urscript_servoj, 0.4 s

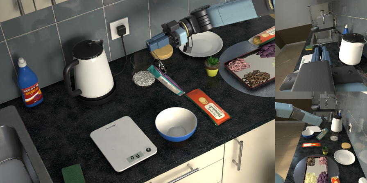R joints 106 33 37 95 76 62 -121, 493 -660 282, 99 -1 -13, -1 -100 0, 12. Camera 1089 509 1245, -31 -68 -67, -88 47 -8
servoj([1.8569, 0.5740, 0.6455, 1.6563, 1.3252, 1.0867, -2.1051])
rq_move(224)

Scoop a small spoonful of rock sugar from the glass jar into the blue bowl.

servoj([1.6663, 0.5376, 0.5165, 1.5879, 1.0495, 0.9398, -1.8618])
rq_move(255)
